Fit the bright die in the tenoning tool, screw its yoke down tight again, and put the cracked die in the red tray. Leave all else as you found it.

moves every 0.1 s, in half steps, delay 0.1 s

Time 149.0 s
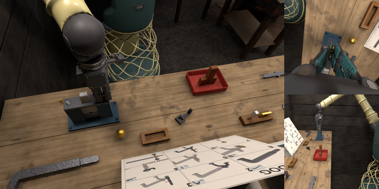C557 R469621328500600500523500403012e408509416

R501498501500552500500
R501500501500594500500
R501500501500616500500
R501500501501620501500
R501500501501620501500
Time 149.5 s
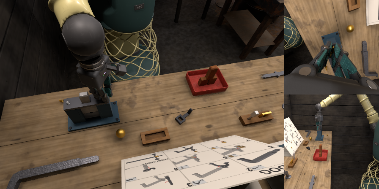C557 R469621328501600500445501417012e426502422

R501498501501620501500
R501498501500620503500
R501498501500620503500
R501498501501618501500
R501498501501620501500
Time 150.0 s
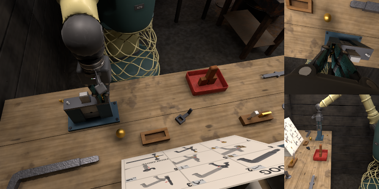C557 R469621328501600500400501503012e449500428

R501498501500620503500
R501498501500620503500
R501498501500618503500
R501498501501610501500
R501498501501570501500
